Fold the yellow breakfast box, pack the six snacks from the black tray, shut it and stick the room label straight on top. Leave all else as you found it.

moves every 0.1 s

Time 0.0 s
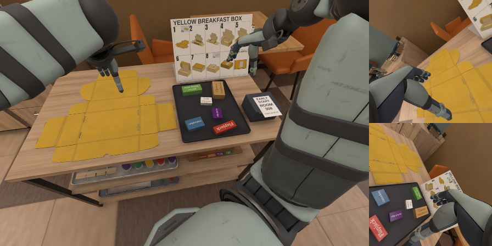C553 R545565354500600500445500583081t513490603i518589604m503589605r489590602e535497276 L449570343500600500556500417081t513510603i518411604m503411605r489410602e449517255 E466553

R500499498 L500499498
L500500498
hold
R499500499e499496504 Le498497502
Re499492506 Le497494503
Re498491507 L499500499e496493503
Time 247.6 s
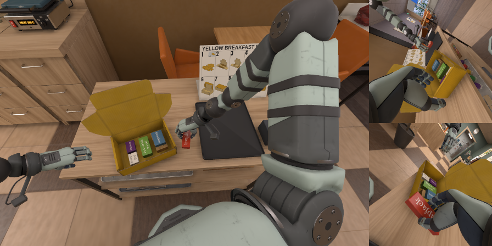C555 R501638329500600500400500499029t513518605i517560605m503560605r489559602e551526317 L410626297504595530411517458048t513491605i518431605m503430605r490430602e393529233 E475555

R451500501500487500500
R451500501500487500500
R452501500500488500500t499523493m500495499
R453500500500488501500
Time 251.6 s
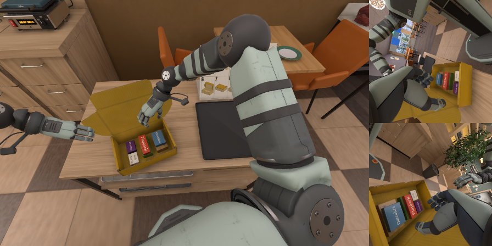C555 R470623340485599507429494429049t513508604i518570606m503570605r490570602e530533318 L413611314513594531402507517048t513491605i518431605m503430605r490430602e400532248 E475555

R529479515505484506500 L500485531502515503500
R528479515504484506500 L497488539501512502500
R527479515504484506500 L494492545
R521480519504484506500 L494496535
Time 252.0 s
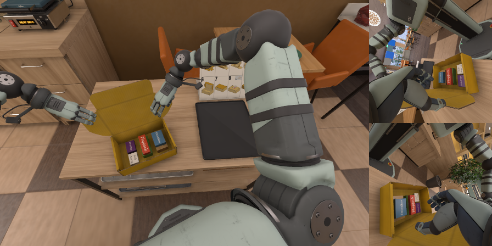C555 R482613348474596509449494414049t513508604i518570606m503570605r490570602e539532320 L412606330515594529406504534048t513491605i518431605m503430605r490430602e401547260 E475555

R512480526503485505500 L497498516
R499484532503489503500
R483490537502495501500e491553518
R481496530e484546512 Le501500501
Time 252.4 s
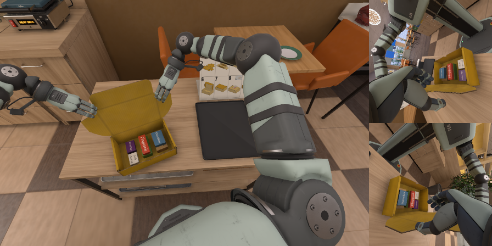C555 R482607360468594508464496407049t513508604i518570606m503570605r490570602e541548326 L411605335515594530406504533048t513491605i518431605m503430605r490430602e402552263 E475555

R490499513
R497499501500501501500
hold
hold
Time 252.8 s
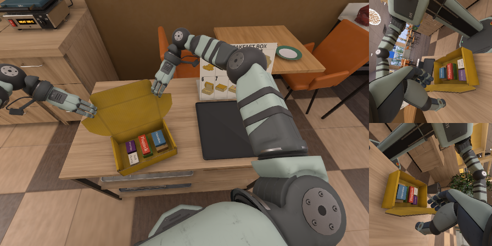C555 R478606366467594508464495407049t513508604i518570606m503570605r490570602e539553327 L411605335515594530406504533048t513491605i518431605m503430605r490430602e402551263 E475555

hold
hold
L501500498
hold
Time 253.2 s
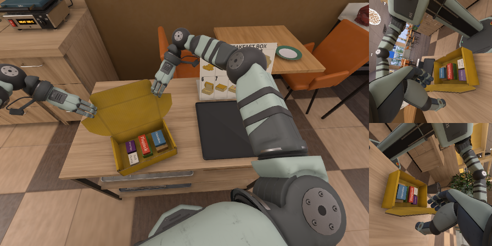C555 R478606366467594508464495407049t513508604i518570606m503570605r490570602e539553327 L411605334515594530406504533048t513491605i518431605m503430605r490430602e402551263 E475555

hold
hold
hold
R502501496501500500500 L502503497
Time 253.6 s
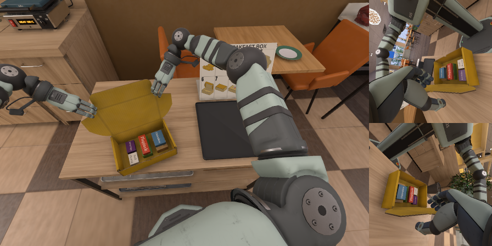C555 R478606366467594508464495407049t513508604i518570606m503570605r490570602e539553327 L411605334515594530406504533048t513491605i518431605m503430605r490430602e402551263 E475555

R503504495 L503508495501500500500
R503515495 L503517495
R501525496500501500500 L502525496
R500523496500505500500 L503524497499495500500
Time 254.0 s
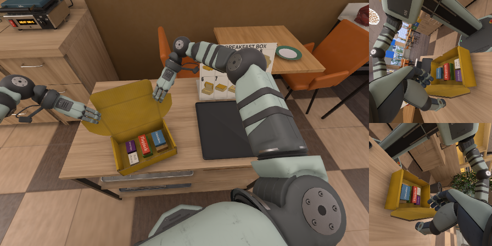C555 R479614364467594509462496408049t513508604i518570606m503570605r490570602e539553328 L412614333515594530405504532048t513491605i518431605m503430605r490430602e402552263 E475555

R500515495500510499500 L504517497499490500500
R500506493499514499500 L505506496499486501500
R500500492499516499500 L506500495499484501500
R500498492499517499500 L506498495499483500500
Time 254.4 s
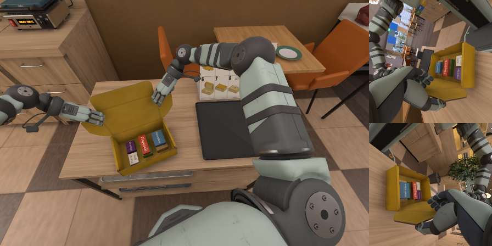C555 R479617363471595513446495416049t512508604i518570606m503570605r490570602e540546326 L413617332508595531401504514049t513492605i518431605m503430605r490430602e402546260 E475555

R499498493498517499500 L506498496498482499500t500499499
R498498494497517499500 L506498497497483498500
R498498493497517499500 L507498497497483498500
R497498491497517500500t501502501 L508498496498483498500t501497500
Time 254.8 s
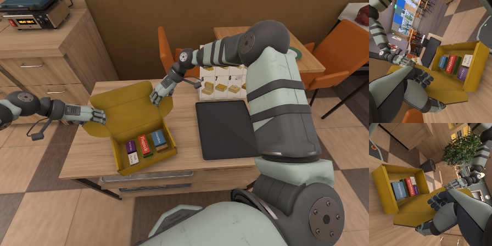C555 R478617360477596517424493435051t511506604i518570606m503570605r490570602e542537322 L416617331502596528401507484050t511493604i518431605m503430605r490430602e402539256 E475555

R496498490496517500500 L509497496498483497500
R496498491496517500500t502504501 L510497497497483496500t502496501r499499501
R494497491495516501500t502510500i500496500m500498500r499498500 L512497498497484496500
R491497488494514501500t502522498i500489499m500494499r499495500 L515497499497486495500t503495501
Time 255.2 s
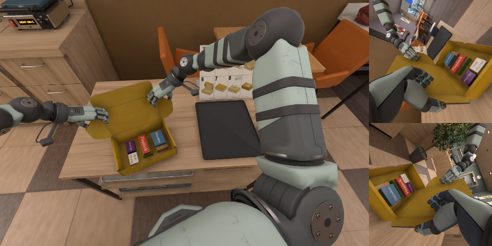C555 R476616357481597515411489457048t512507605i517568606m503569605r490568602e543532320 L419616330501597524409511460051t512494604i518431605m503430605r490430603e402534253 E475555

R488497487493511502500t503535492i500482497m501490498 L518497500497489493500t502494500r499499500
R485497487491507504500 L519496503497494491500t502495500i500501500r500501500
R483496488491503505500t502521494i500490498m500491499r500498500 L519497504498498491500t501489500i500505500m500503500r500505499
R488497492494500503500t500483503i500512502m500505502r500501500 L513499503499499494500t501483498i500509499m500505499r500506500
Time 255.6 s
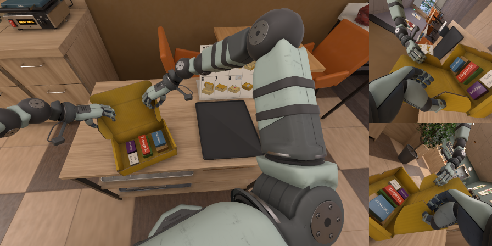C555 R470615352477597505408480467010t513532601i518551603m504558604r489564602e543532320 L427615331510597520414519452046t513491605i518434605m503432605r489433602e401534252 E475555

Rt499471504i500518503m500510502r500505500 Lt500497500i500498500m500499500r500498500
Rt500469502m500511501r500506500 L502498499500500499500r500496500
Rt500479499i500507500 Lt500505500
Rt500488498i500499500m500499500r500499500 Lt501500500i500501500m500500501r500501500
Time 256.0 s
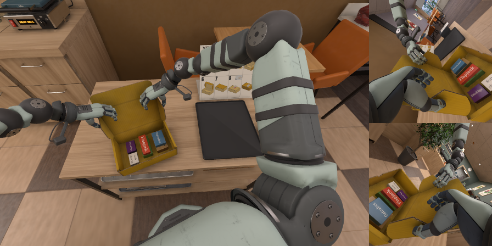C555 R470615351477597504408480467057t513500604i518569606m504569605r489570602e543533320 L428615332512597520415520452049t512492604i518431605m503430605r489430602e401535253 E475555

Rt500498500i500495500m500495500r500495500 Lt500499500i500505500m500504500r500505500
R502500499t500503501 L500500499m500505500
R504499499i500495500m500495500r500495500 L499500498501500500500t500498500i500505500m500506499r500505500
R504499500500500501500i500494500m500495500r500495500 L498500497t500499500i500505500m500505500r500505500
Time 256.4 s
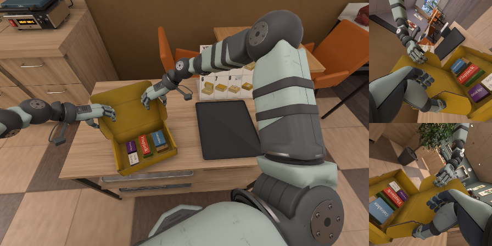C555 R471615351477597504408479466053t512498604i518563606m504563605r489564602e544533320 L427615331512597521415521452045t512494604i518437605m503436605r489436602e401535253 E475555

R503500500i500494500m500495500r500495500 L498500497i500505500m500505500r500505500
R503500500i500494500m500495500r500495500 L499501498i500505500m500505500r500505500
R504500500501500501500i500494500m500495500r500495500 L499500498501501500500i500505500m500505500r500505500
R504499500i500494500m500495500r500495500 L499500497i500505500m500505500r500505500
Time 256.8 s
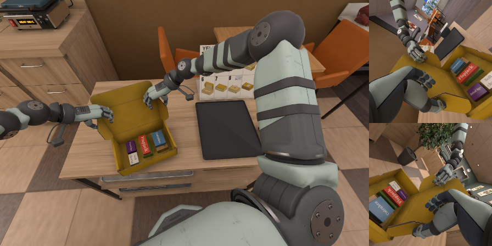C555 R472615352475597505408478466045t512498604i518555606m504557605r489557602e545533320 L426615331512597522414521453039t512494604i518443605m503442605r489442602e400535252 E475555

R504499500i500493500m500495500r500495500 L499499497i500505500m500505500r500506500
Ri500493500m500495500r500495500 L498499497i500505500m500505500r500506500
R503500500i500493500m500495500r500495500 L498500497i500505500m500505500r500506500
R504500500i500493499m500495500r500495500 L499500497501500500500i500505500m500505500r500506500
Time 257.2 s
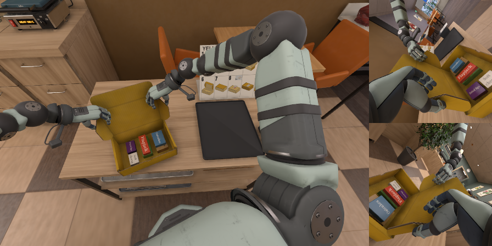C555 R473615352475597505408478466037t512499604i518547606m504551605r489551602e545533321 L425616330512597522414521453033t512494604i518449605m503449605r489450602e399535251 E475555

R504500499i500493499m500495500r500495500 L499499497i500505500m500505500r500506500
R504499499501500501500m500495500r500495500 L499499497i500505500m500505500r500506500
R503499499m500495500r500495500 L499500497i500506500m500505500r500506500
R503499498501500501500i500499500r500495500 L499500497501500500500i500506500m500505500
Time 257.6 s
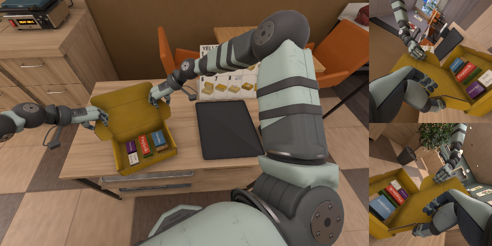C555 R474615352474597506409478466031t512499605i518542605m504545606r489545602e546533320 L424616329512597523414522453026t511494604i518455606m503455605r489457603e399535250 E475555

Rt501513501i499494498m500497498 L500499497t501489500i500503498m500501499r500504499
R502499498501500500500t500501500i501500500m500498500 L500499497501500500500t502474496i499510494m500504497
R502499498t500503500i500498499m500499499r500498500 Lt504460488i499516490m501507495
Rt501519499i499490495m500495497r500495500 Lt506457481i499518488m501510494
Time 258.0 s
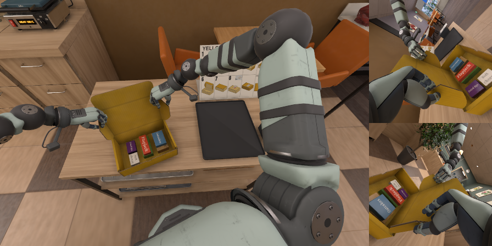C555 R475615352474596507409478466023t512504605i517537603m504542604r489542602e547532320 L424616328512596524414522453000t512474602i517464601m504460602r489458603e398535250 E475555

Rt503539493i498482489m501490494r500496500 Lt505468484i499514491r502508496
Rt504544488i498483488m501489494 Lt506466482i498521488m500511496
Rt503532489m501494497 Lm500512496
Rt504531486i498486490m501493499r502493496 L500499498501499500500t506465480i497523485m501513495
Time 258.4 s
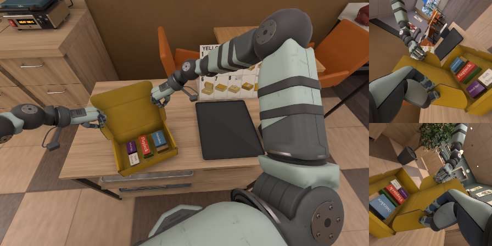C555 R475615352474596507409478466000t513521604i516531601m504535601r489539603e547532320 L424615329512596524414522454000t512474603i517466603m504463603r489460602e398535250 E475555

Rt503526489i498487491m501494499 Lt506463479
Rt504528487i498485489m501492497 Lt507462478
Rt504532485i497483487m501492495
Rt505536482i497482486m501491494
R501498499t505537482
Rt506538481
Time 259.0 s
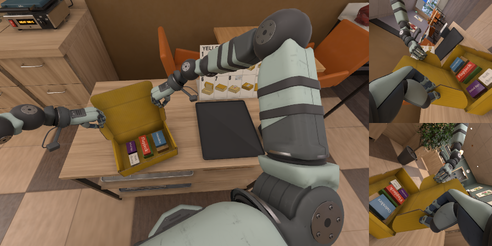C555 R475615352474596507409478466000t512521604i516530601m504534602r490538602e547532320 L424615328512596524414522453000t512475603i517466602m503463604r489460602e398535249 E475555

R501499496502500502500i497482485m501490493 L502501497502500501500e497502498
R503501485508500505500 L508504488508500503500m502512492r502506497
R506503474513500508500 L514506479515500505500
R508505473515499511500r501496498 L514508477519501504500
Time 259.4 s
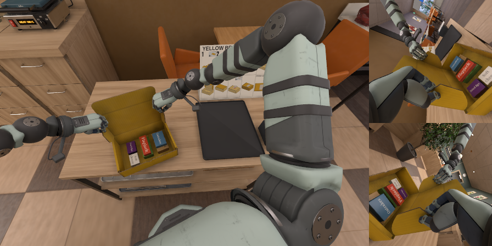C555 R476617345466592520411475462000t514521604i517531601m504532602r490535600e549529318 L427617323507592539413524457000t512475603i517466602m504464604r490461601e397533245 E475555

R509507479514498513500i497481484r500499500 L512510479519503502500r500503498
R509510483513498513500 L509513481519503501500
R508512484513497513500 L508515482519503501500
R508514484514496513500i496479483m501491493e518527512 L507517483518504502500i496522483r501502499
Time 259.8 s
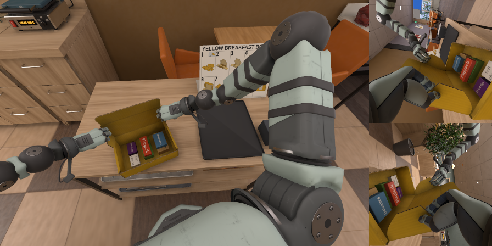C555 R479621339448578536418467453000t514522603i517532601m504533602r490535601e555533321 L431621317507578563410532469000t512475603i517465603m504464604r489461601e390538240 E475555

R508516485514496513500e518533513 L507518484518504502500
R508517487514495513500 L506519485519504502500
R508517488514495512500t504536482i496477482m502489492r501500500 L505519487519505502500
R508518488514495512500 L504520488519506503500m502513491r500502499
